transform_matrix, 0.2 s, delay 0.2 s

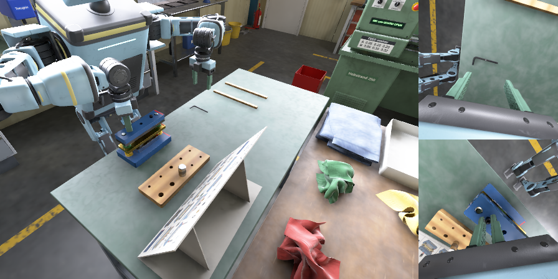R 376 -167 147, 0 0 -100, -87 49 1, 12. L 372 252 152, 0 0 -100, 100 5 0, 70. Base. Camera 975 -494 660, -44 60 -67, 78 62 4
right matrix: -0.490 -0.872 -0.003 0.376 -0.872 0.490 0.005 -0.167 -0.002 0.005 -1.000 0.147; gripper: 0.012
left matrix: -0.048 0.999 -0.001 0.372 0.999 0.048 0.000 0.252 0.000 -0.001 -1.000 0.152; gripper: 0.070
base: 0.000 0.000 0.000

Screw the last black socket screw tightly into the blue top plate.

right matrix: -0.736 -0.677 -0.001 0.376 -0.677 0.736 0.006 -0.167 -0.003 0.005 -1.000 0.145; gripper: 0.000
left matrix: -0.048 0.999 -0.001 0.373 0.999 0.048 0.000 0.252 0.000 -0.001 -1.000 0.152
